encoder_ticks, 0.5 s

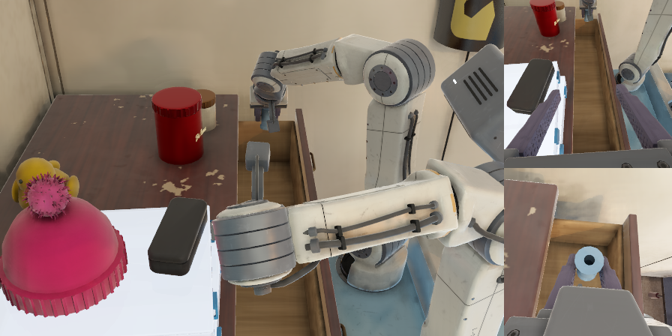R joints 46 -6 121 -42 42 70, 477 -541 1448, 0 -64 -77, -100 0 0, 30. L joints 21 -12 98 54 112 85, 507 78 1637, -6 -82 -57, -99 0 10, 80. Torso joints 995. Camera 528 667 2120, -1 -83 -56, -100 1 0
2566,1981,3422,1576,2530,2847,30,2288,1917,3167,2659,3326,3015,80,995

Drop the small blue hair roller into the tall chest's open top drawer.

2567,2038,3516,1431,2428,3029,20,2288,1917,3167,2659,3326,3015,80,995
